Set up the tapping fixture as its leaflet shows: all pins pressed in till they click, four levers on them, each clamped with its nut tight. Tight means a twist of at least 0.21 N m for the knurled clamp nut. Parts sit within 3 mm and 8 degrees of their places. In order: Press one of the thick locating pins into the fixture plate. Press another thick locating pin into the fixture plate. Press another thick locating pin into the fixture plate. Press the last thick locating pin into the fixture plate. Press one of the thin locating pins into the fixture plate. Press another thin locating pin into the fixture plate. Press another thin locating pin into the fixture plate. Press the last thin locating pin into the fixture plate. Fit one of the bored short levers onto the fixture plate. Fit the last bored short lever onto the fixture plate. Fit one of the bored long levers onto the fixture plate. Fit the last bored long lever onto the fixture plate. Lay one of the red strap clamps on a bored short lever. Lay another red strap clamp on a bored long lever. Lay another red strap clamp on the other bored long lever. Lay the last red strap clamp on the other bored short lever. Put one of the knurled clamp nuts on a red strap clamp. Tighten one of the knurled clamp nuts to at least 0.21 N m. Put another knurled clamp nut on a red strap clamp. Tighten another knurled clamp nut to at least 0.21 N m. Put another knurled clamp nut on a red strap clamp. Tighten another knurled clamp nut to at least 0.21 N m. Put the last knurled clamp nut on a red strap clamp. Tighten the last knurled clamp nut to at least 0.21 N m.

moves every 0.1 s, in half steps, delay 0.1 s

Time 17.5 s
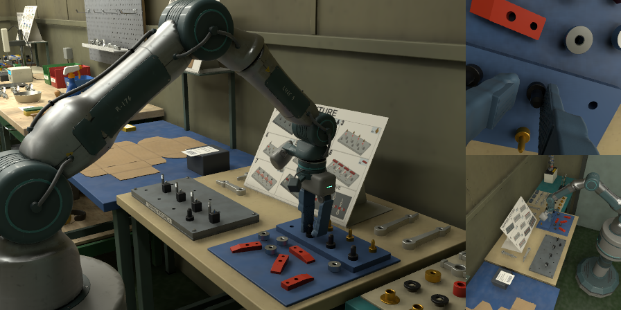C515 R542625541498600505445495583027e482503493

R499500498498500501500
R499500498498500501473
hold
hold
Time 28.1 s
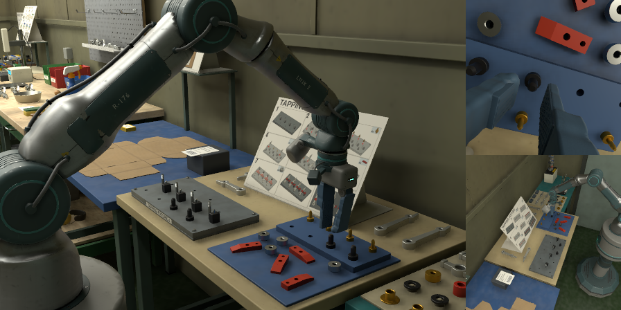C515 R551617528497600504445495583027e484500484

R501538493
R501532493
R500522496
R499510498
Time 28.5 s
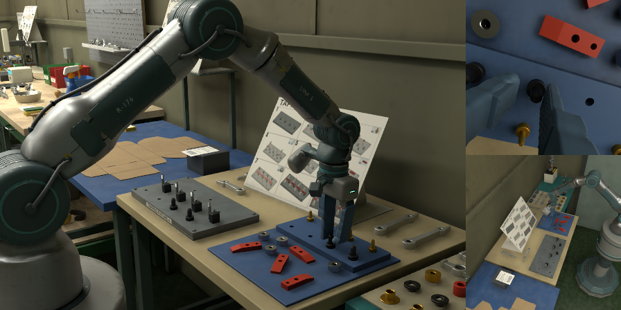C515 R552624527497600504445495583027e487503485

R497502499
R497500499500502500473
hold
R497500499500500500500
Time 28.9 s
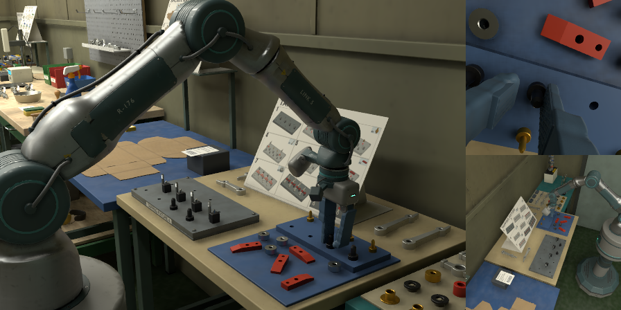C515 R552625526497600504445495583027e487504485

hold
hold
hold
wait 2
R497484499
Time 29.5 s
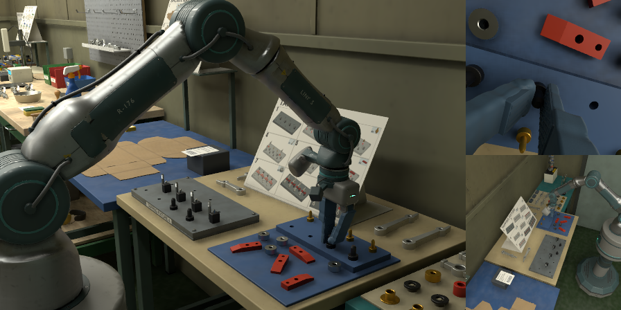C515 R552625526497600504445495583011e487504485

R494468501
R481452512
R464448525
R440460544
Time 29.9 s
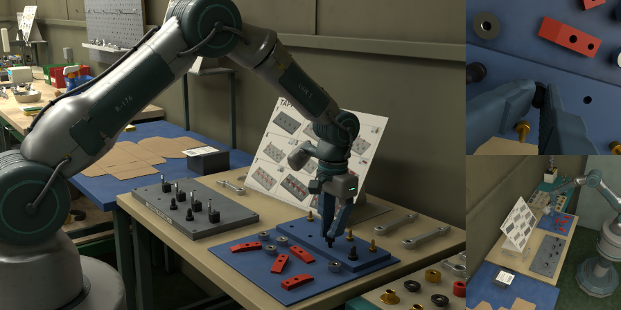C515 R550620527497600504445495583011e485500484

R420474559
R410480566
R407480568
R405480569
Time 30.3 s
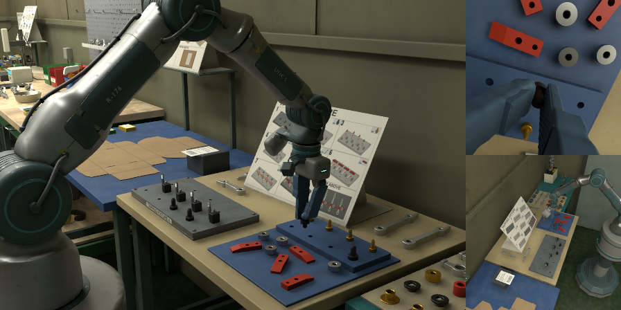C515 R536614539498600504445496583011e475494489

R407482568
R407482568
R407480568
R407480568503500501500
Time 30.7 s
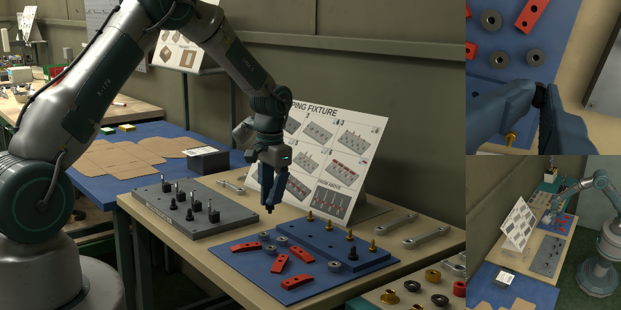C515 R516611553498600504445496583011e464490495

R406482566
R408486565
R409488567
R407492568
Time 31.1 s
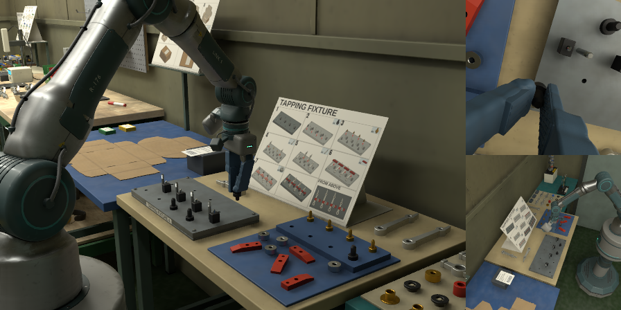C515 R497607568498600504445495583011e454488500

R407494568
R407496568
R408496565
R408498565
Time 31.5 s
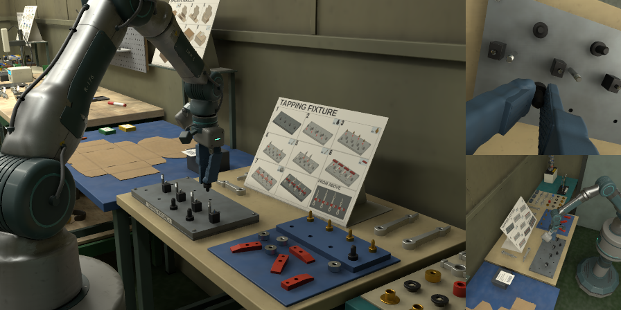C515 R477607583498600504445495583011e445489508

R409498567504500503500
R407496568
R409498567
R417502561
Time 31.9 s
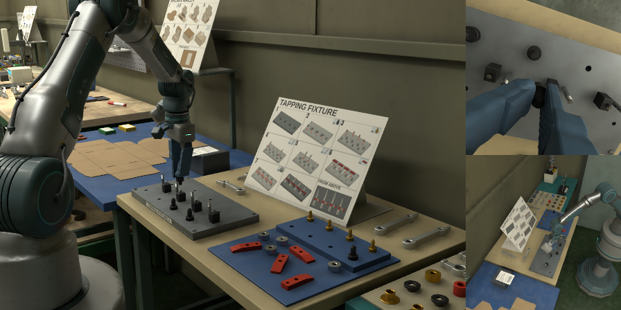C515 R458607597497600505445494584011e436493515

R431512549
R458520528
R481526512
R496518500
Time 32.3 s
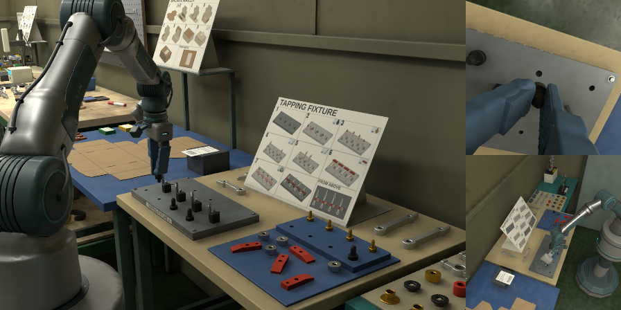C515 R443610608497600505445494583011e430500522

hold
hold
hold
hold
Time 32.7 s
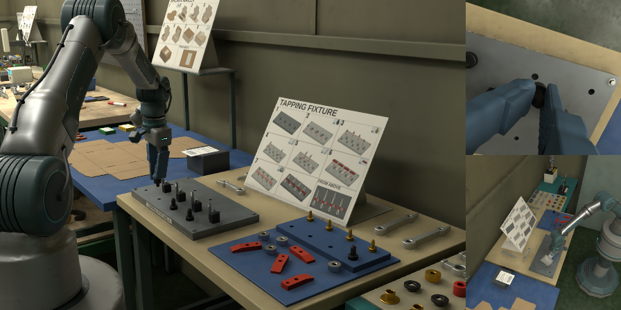C515 R443612609496600506445493583011e430501523

hold
R503496496
hold
R502496495
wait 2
